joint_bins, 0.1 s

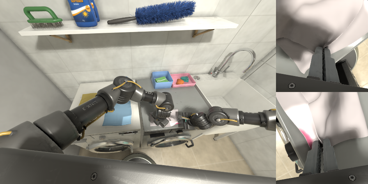R joints 70 55 -116 116 -28 -36 36, 441 -289 321, 36 19 -91, 93 4 38, 7. L joints 73 -20 -113 69 -67 -10 134, 406 -121 317, 2 -2 -100, -72 -69 0, 2. Torso joints 866. Base. Head 5 50. Camera 127 7 1008, 64 6 -77, 9 -100 0

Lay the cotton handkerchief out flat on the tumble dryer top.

131 125 128 127 120 130 135 15 129 129 128 131 128 127 128 10 128 128 128 128 128 128
